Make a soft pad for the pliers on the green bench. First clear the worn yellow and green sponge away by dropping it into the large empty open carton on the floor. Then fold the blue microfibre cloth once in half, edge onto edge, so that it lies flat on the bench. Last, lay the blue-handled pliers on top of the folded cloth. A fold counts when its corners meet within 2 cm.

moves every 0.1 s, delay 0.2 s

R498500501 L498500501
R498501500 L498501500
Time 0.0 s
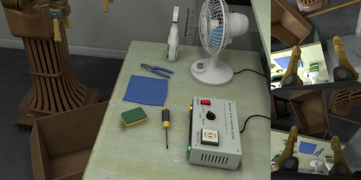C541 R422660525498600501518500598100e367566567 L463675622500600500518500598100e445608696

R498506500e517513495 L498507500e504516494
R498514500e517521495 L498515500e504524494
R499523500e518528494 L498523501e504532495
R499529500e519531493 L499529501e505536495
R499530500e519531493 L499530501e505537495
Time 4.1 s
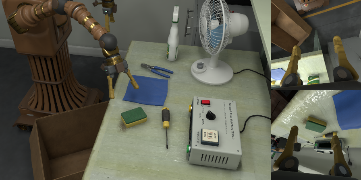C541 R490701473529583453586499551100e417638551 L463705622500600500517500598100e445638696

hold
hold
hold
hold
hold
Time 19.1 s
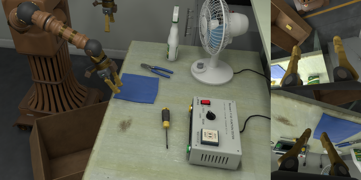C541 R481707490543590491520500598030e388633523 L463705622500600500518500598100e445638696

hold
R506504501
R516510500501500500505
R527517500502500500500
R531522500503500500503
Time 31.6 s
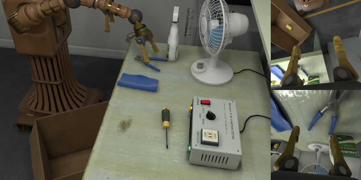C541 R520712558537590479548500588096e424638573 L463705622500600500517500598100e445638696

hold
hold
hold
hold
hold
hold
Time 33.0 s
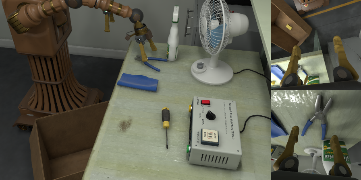C541 R519715563533593482548500588096e425640575 L463705622500600500517500598100e445638696

R498514499
R496506500499500499500
hold
R496499501500500499460
R496499501500500500460
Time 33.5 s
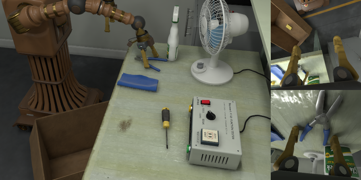C541 R521723561533592482548500588096e427647574 L463705622500600500517500598100e445638696

R496499500500500500460
R495499501500500500460
R495500500500500500490
R495500500500500500490
R495498500500500500490
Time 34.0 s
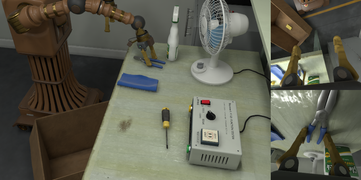C541 R521723562534592482548500588050e427646574 L463705622500600500517500598100e445638696

R496489500499500500477
R497479500
R496469497
R493464494
R492468489
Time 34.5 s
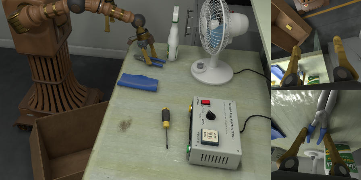C541 R521719561533592481548501588050e427646575 L463705622500600500518500598100e445638696

R491476488
R493486491
R494493495
hold
hold
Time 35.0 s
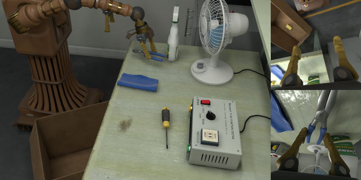C541 R520709557533592481548501588050e424640572 L463705622500600500518500598100e445638696

R492498490500499499500
R487498478500497499500
R482499463500495500500
R479501454500494500500
R478502449500494500500
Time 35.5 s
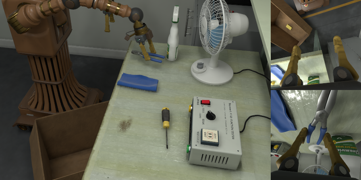C541 R518708552534592482546500589050e423638570 L463705622500600500517500598100e445638696

R478502448500494500500
R478502448500494500500
R479504451500495500500
R483508462499496500500
R487511475499497500500
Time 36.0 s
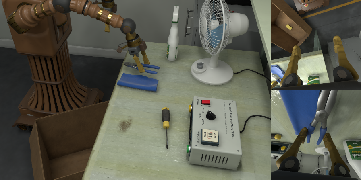C541 R510710529535592486537500593050e416635554 L463705622500600500517500598100e445638696

R491515487
R493517494
R495517498
R497516500500500500514
R497510501
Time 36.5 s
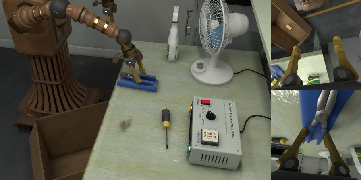C541 R506717519536592487534500594050e414638546 L463705622500600500517500598100e445638696

hold
hold
hold
hold
R497486501
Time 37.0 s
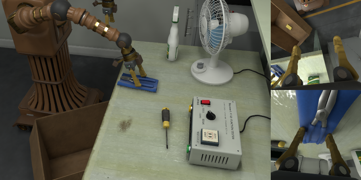C541 R506720519536592487534500594064e415640546 L463705622500600500518500598100e445638696

R496472501500500499506
R490457504
R481450508500500500516e489483501
R472447512
R468449513500500500505
R469457512
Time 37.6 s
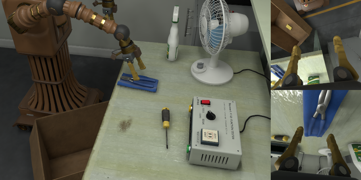C541 R504708520536592487534500594080e410632546 L463705622500600500517500598100e445638696

R475467510
R484480506
hold
hold
hold
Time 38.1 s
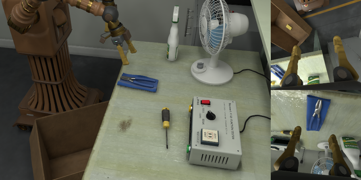C541 R493691525537592487534500594085e397618547 L463705622500600500518500598100e445638696

R498499501
hold
R498499501
hold
hold
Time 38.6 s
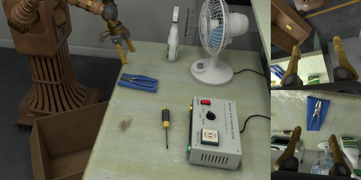C541 R493690525536592487534500594085e397618547 L463705622500600500518500598100e445638696

R498499501
hold
hold
hold
hold
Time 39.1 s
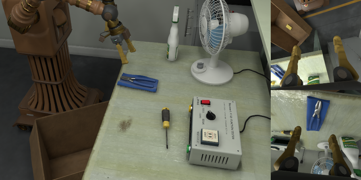C541 R493690525536592487534500594085e397618547 L463705622500600500518500598100e445638696

done
